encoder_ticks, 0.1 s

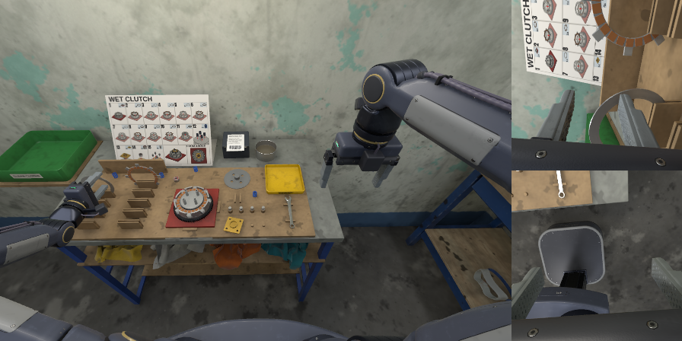R joints -1 5 15 93 -21 87 18, 389 -217 337, 0 0 -100, 0 -100 0, 110. L joints 68 45 30 93 -69 -36 -80, 579 522 134, 98 -1 -20, -20 1 -98, 44. Torso joints 588. Base. Camera 53 0 723, 70 -1 -72, -2 -100 0
2035,2110,2220,3110,1814,3043,2257,110,2823,2557,2386,3111,1258,1636,1143,44,588,0,0,2048

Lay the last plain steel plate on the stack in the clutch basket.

2035,2110,2220,3111,1814,3042,2257,110,2865,2642,2387,3024,1191,1508,1167,29,588,0,0,2048
